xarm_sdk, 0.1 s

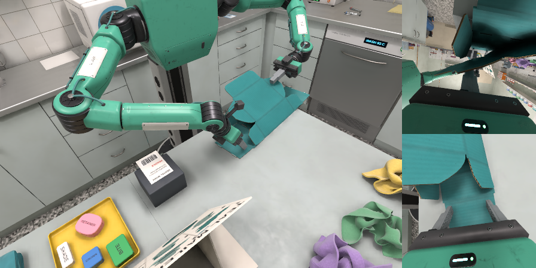R 535 -74 18, -7 50 -87, 99 15 0, 81. L 423 231 100, 11 -96 -25, 99 12 0, 0. Camera 997 -460 625, -64 35 -68, 55 83 -10
right.set_servo_cartesian([535.1, -73.9, 17.8, 180.0, -30.1, 98.6])
right.set_gripper_position(628)
left.set_servo_cartesian([422.9, 231.1, 99.6, -179.7, 75.3, 97.1])
left.set_gripper_position(0)

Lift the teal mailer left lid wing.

right.set_servo_cartesian([534.2, -74.4, 6.1, 180.5, -29.5, 97.9])
right.set_gripper_position(632)
left.set_servo_cartesian([444.2, 236.4, 118.5, -179.0, 76.8, 97.2])
